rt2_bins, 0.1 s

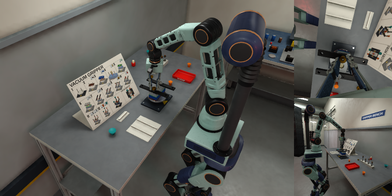R 422 -58 995, 0 0 -100, 88 47 0, 25. Base. Camera -143 887 1857, 41 -63 -65, -84 -55 0

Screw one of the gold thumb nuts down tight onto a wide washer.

0 128 128 128 128 128 83 255 128 128 128
